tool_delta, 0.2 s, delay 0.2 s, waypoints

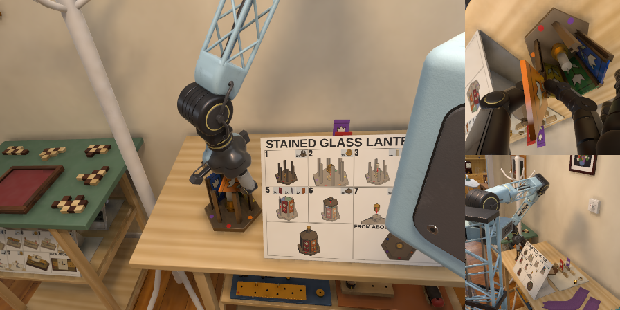R -48 542 596, 15 96 25, -60 -11 79, 1, tips 0 -13 176, 30 115 165, 0 11 179, -30 116 164. Camera 680, -8 60 80, 99 13 0

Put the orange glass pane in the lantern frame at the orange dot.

R502499506500500502503t500497500i500499501m500502500r500498500
